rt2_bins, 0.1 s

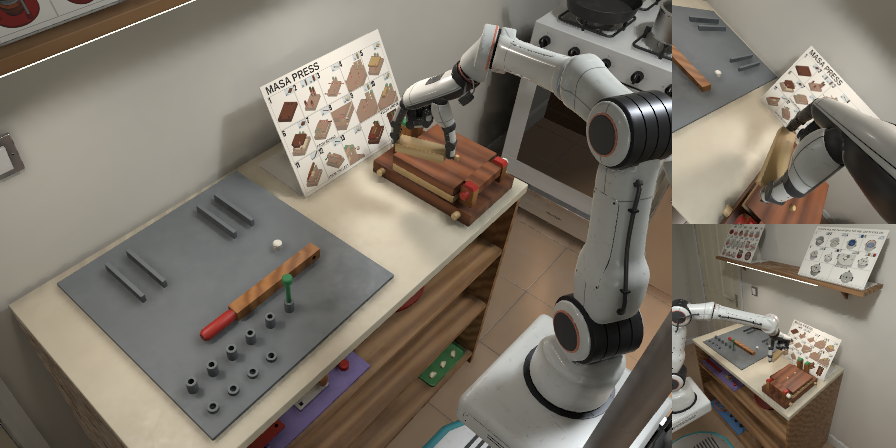R 604 -181 195, -6 -2 -100, 95 30 -6, 80, tips 21 -2 177, 21 134 179, 9 64 89, -14 61 79, -31 60 72. Base. Camera -71 761 1070, 51 -50 -71, -70 -72 1

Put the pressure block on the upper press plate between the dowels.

0 128 112 126 129 126 119 134 128 128 128 128 128 128 128 128 128 128 128 128 128 128 128 128 128 128
